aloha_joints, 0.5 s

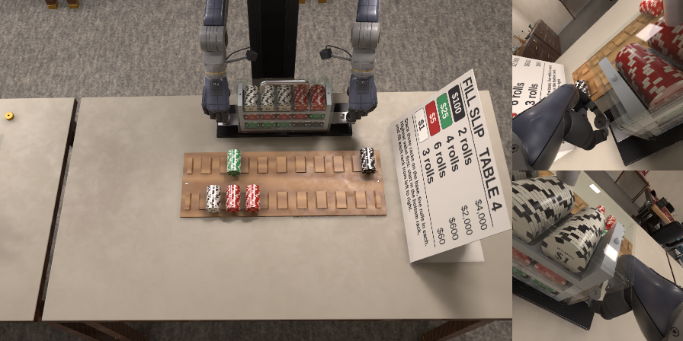R joints 21 -46 -20 122 -10 -42 -6, 276 -144 38, 0 0 -100, 100 1 0, 13, tips 12 27 125, 17 65 125, 7 45 70, -10 41 63, -21 41 56. L joints -24 -42 18 126 4 -49 12, 290 225 60, 0 0 -100, -100 0 0, 13, tips 15 -27 124, 15 -66 125, 6 -45 63, -11 -43 56, -22 -41 51. Torso joints 701. Base. Camera 1061 -5 1303, -43 -3 -90, -1 100 -3
[-0.412, -0.737, 0.312, 2.198, 0.078, -0.852, 0.214, 0.14, 0.015, -0.027, 0.124, 0.015, -0.066, 0.125, 0.006, -0.045, 0.063, -0.011, -0.043, 0.056, -0.022, -0.041, 0.051, 0.361, -0.795, -0.344, 2.130, -0.183, -0.725, -0.106, 0.13, 0.012, 0.027, 0.125, 0.017, 0.065, 0.125, 0.007, 0.045, 0.070, -0.010, 0.041, 0.063, -0.021, 0.041, 0.056, 0.701, 0.000, 0.000, 0.000]

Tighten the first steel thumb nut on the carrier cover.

[-0.412, -0.737, 0.312, 2.199, 0.078, -0.853, 0.214, 0.00, 0.016, -0.041, 0.120, 0.017, -0.053, 0.122, 0.006, -0.045, 0.063, -0.011, -0.043, 0.056, -0.021, -0.041, 0.051, 0.363, -0.796, -0.346, 2.131, -0.185, -0.726, -0.104, 0.21, 0.010, 0.022, 0.125, 0.020, 0.071, 0.125, 0.007, 0.045, 0.069, -0.010, 0.041, 0.062, -0.021, 0.041, 0.056, 0.701, 0.000, 0.000, 0.000]
